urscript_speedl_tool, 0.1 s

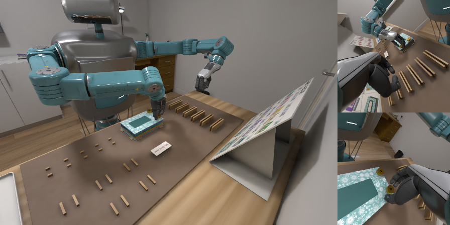R -34 366 590, 0 100 0, 31 0 95, 34, tips 15 23 124, 24 71 125, 6 71 125. L 171 288 685, 0 100 0, 70 0 72, 2, tips 18 -35 106, 18 -59 108, 6 -44 74. Base. Camera 1230, 2 52 86, 100 -4 0

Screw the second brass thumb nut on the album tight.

speedl(in_tool([0.000, 0.000, 0.000, 0.00, 0.00, -2.10]), a=5) # right
rq_move(164) # right
set_thumb([0.000, 0.000, 0.000]) # right
set_index([0.000, 0.000, 0.000]) # right
set_middle([0.000, 0.000, 0.000]) # right
speedl(in_tool([0.000, 0.000, 0.000, 0.00, 0.00, 0.00]), a=5) # left
rq_move(250) # left
set_thumb([0.000, 0.000, 0.000]) # left
set_index([0.000, 0.000, 0.000]) # left
set_middle([0.000, 0.000, 0.000]) # left
set_base([0.000, 0.000, 0.00])
